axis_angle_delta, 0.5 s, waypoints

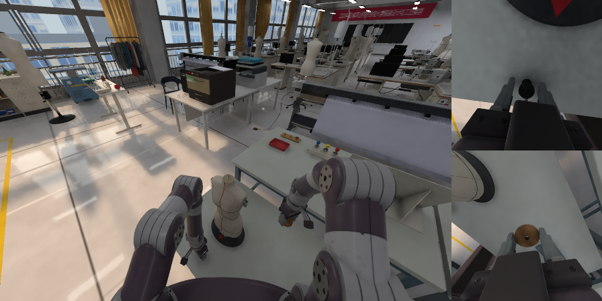R 377 -264 281, 0 0 -100, 37 -93 0, 50. L 320 145 22, 0 0 -100, -67 -75 0, 49. Base. Camera 29 2 939, 79 2 -61, 3 -100 0

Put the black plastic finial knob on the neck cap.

right position: 0.0 0.0 0.0; gripper: 4.1
left position: 0.0 0.0 0.0; rotation: -0.17 -0.99 0.00 0.1; gripper: 3.5
base: 0.0 0.0 0.0
